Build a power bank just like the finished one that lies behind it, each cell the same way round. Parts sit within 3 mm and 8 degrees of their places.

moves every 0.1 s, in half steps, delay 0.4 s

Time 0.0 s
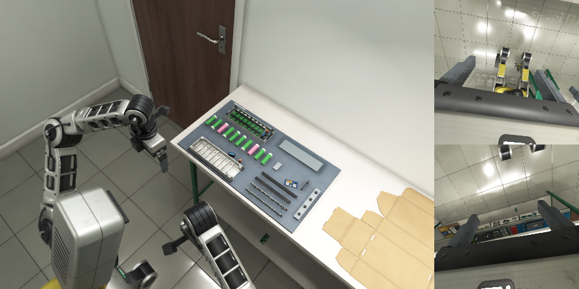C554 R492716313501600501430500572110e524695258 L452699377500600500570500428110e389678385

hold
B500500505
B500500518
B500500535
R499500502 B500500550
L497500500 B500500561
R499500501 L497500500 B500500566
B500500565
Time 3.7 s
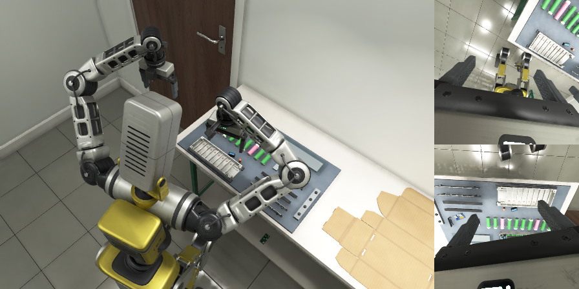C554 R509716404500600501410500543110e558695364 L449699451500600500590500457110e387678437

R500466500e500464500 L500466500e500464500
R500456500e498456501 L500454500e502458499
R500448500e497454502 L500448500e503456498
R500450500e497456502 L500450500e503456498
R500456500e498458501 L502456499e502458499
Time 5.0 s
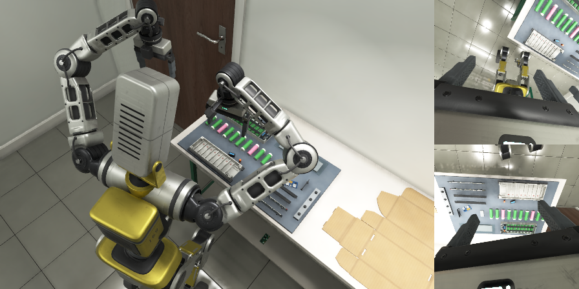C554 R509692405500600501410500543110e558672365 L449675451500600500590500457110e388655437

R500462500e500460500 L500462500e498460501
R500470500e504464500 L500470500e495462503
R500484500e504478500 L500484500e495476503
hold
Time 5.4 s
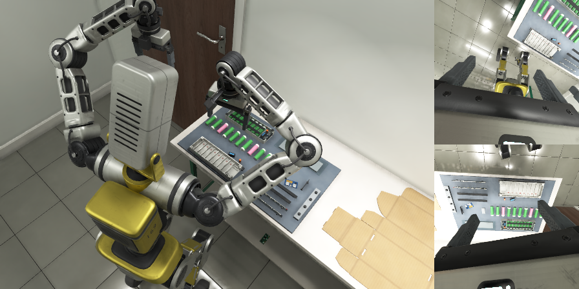C554 R509684405500600501410500543110e558663365 L449666451500600500590500457110e388646437

hold
hold
hold
hold
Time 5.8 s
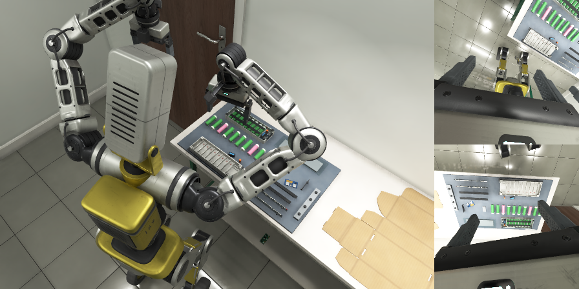C554 R509680405500600501410500543110e559658364 L449662451500600500590500457110e387641437

E491508
E468530
E439558
E419578
E419577
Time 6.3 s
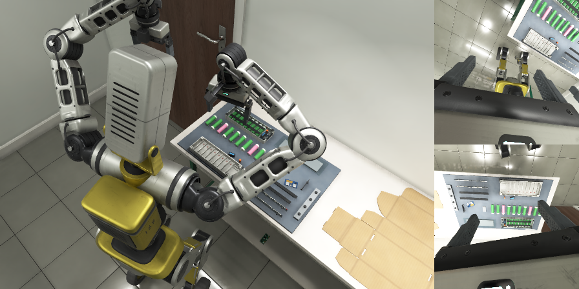C554 R509680405500600501410500543110e558658364 L449662451500600500590500457110e387641437

E442555
hold
hold
hold
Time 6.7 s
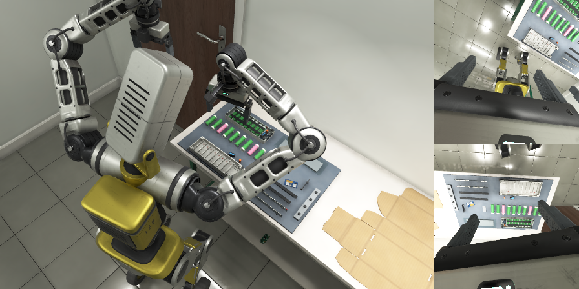C554 R509680405500600501410500543110e558658364 L449662451500600500590500457110e387641437

hold
hold
hold
R509520492500514500494e510500477 L476500505e479500494
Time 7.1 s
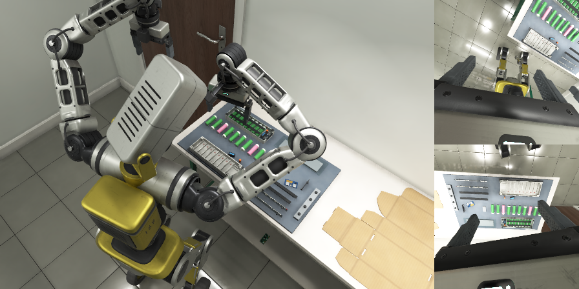C554 R509680405500600501410500543110e558658364 L449662451500600500590500457110e387641437

R520542483500528500482e520502453 L449500512e457500488
R531562476500542500500e527506433 L425500514e436502479
R537576470500552500488e531520431 L411500516e427502471
R544586468500558500500e533540435 L406500519e428500463
R546588469500560500488e532550437 L407498521e435500457
R545588466500560500500 L422498517e450498460
